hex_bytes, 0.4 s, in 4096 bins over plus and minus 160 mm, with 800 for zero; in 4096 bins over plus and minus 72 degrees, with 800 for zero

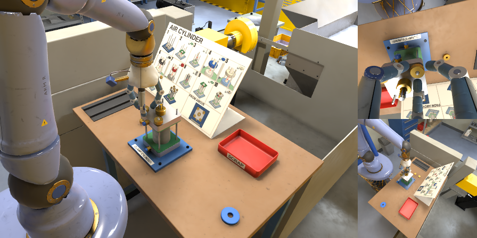R -90 483 640, 0 100 0, 1 0 100, 35, tips 0 -25 146, 22 13 147, -22 13 146. Base. Camera 646, 2 64 77, 100 -3 0

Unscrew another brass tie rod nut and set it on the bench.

80080080080080082ACBA80083780C7C87D87FF8287ED810800800800
